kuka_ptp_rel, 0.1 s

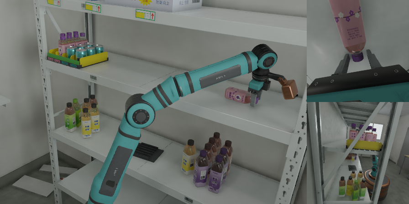R joints 61 14 55 14 102 49, 454 -602 534, 27 -1 -96, 92 -28 26, 51. Base. Camera -874 -625 1043, 85 33 -40, 38 -92 5

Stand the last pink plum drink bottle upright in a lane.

PTP_REL {A1 -0.02, A2 0.01, A3 -0.04, A4 -0.02, A5 0.07, A6 0.03}
GRIP(11.2)
